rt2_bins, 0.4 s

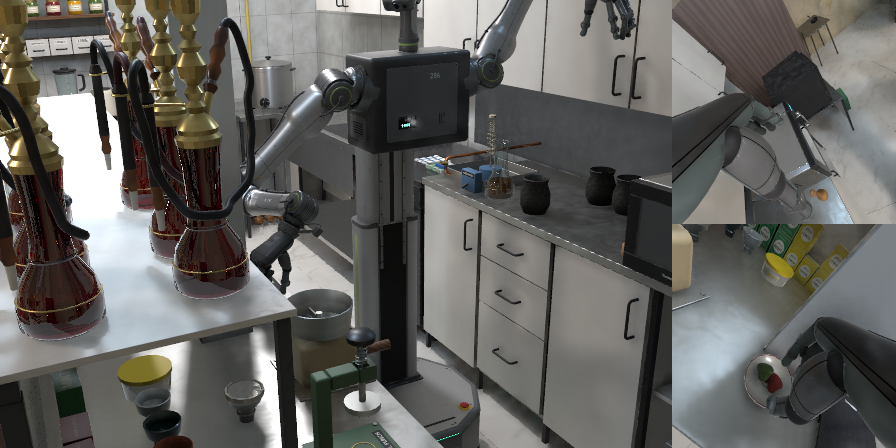R 351 -605 960, 1 -3 -100, 18 -98 3, 30, tips 18 23 148, 18 90 149, 7 52 88, -12 48 78, -26 47 71. L 444 406 1588, 0 0 -100, -100 0 0, 114, tips 18 13 147, 25 -124 148, 5 -124 149, -15 -125 145, -33 -123 122. Camera 2057 -1169 1775, -86 39 -33, 42 91 -3

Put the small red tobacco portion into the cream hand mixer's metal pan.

0 126 127 124 127 128 125 186 128 128 128 128 128 128 128 128 128 128 128 128 128 128 128 128 128 128 128 128 128 0 128 128 128 128 128 128 128 128 128 128 128 128 128 128 128
